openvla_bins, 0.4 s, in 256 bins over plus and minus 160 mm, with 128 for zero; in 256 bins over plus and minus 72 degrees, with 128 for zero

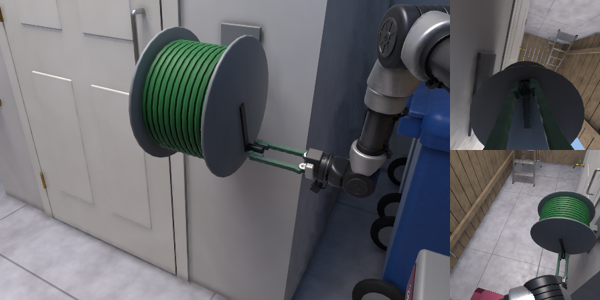R 84 0 935, -88 -24 41, -43 76 -48, 21. Camera 1253, 2 -88 -47

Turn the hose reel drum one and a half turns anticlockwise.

155 61 144 177 142 105 43
